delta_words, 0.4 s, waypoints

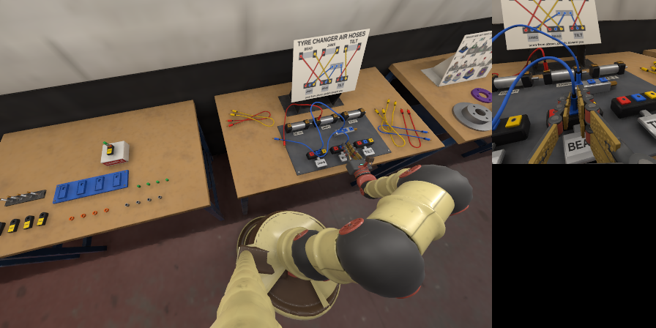R 555 786 473, -4 23 97, 100 0 4, 12. Base. Camera 864, 0 91 42, 100 0 0

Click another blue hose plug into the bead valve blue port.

R up 1 tipnear 1 close 12 B500500500
